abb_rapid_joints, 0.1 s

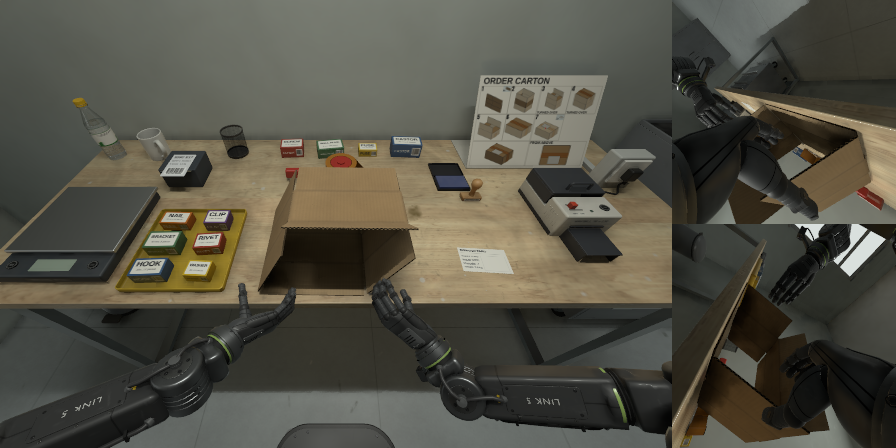R joints 34 59 -101 121 -96 -60 65, 389 -115 969, 100 4 -8, 0 90 43, 49, tips 12 9 104, 18 70 105, 4 70 105, -11 70 102, -23 72 91. L joints -6 62 -48 137 -37 -32 -32, 387 146 971, 100 4 -8, 0 91 42, 81, tips 16 9 104, 18 -89 104, 4 -90 105, -10 -90 102, -24 -88 85. Torso joints 809. Base. Head 0 49. Camera 130 0 1477, 66 0 -75, 0 -100 0
T_ROB_R: MoveAbsJ [34.2,58.5,-101.3,120.8,-96.4,-59.6,65.3], vmax, fine, tool0;
T_ROB_R: g_MoveTo 48.7;
T_ROB_R: Set_thumb [12.4,8.8,104.2];
T_ROB_R: Set_index [17.6,69.9,105.4];
T_ROB_R: Set_middle [3.8,70.2,105.4];
T_ROB_R: Set_ring [-10.6,70.1,102.3];
T_ROB_R: Set_little [-23.3,71.9,91.3];
T_ROB_L: MoveAbsJ [-6.1,61.8,-48.1,137.5,-37.1,-31.5,-32.5], vmax, fine, tool0;
T_ROB_L: g_MoveTo 80.6;
T_ROB_L: Set_thumb [15.9,9.2,103.8];
T_ROB_L: Set_index [17.9,-89.3,104.1];
T_ROB_L: Set_middle [3.7,-89.7,105.0];
T_ROB_L: Set_ring [-10.4,-90.2,102.0];
T_ROB_L: Set_little [-24.1,-88.0,85.4];
Set_torso [809.1];
Set_base [0.0,0.0,0.0];
Set_head [0.0,48.6];

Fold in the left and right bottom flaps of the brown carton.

T_ROB_R: MoveAbsJ [33.8,56.5,-100.6,117.5,-97.7,-61.9,66.6], vmax, fine, tool0;
T_ROB_R: g_MoveTo 39.5;
T_ROB_R: Set_thumb [12.9,14.3,104.2];
T_ROB_R: Set_index [17.6,67.4,105.4];
T_ROB_R: Set_middle [3.8,69.2,105.4];
T_ROB_R: Set_ring [-10.6,68.1,102.3];
T_ROB_R: Set_little [-23.3,70.0,91.3];
T_ROB_L: MoveAbsJ [-5.0,61.4,-47.6,134.9,-38.5,-28.7,-32.6], vmax, fine, tool0;
T_ROB_L: g_MoveTo 63.4;
T_ROB_L: Set_thumb [12.7,-3.4,104.1];
T_ROB_L: Set_index [17.9,-76.8,105.3];
T_ROB_L: Set_middle [3.7,-77.4,105.0];
T_ROB_L: Set_ring [-10.4,-77.9,102.0];
T_ROB_L: Set_little [-23.1,-79.8,90.0];
Set_head [-0.1,48.6];
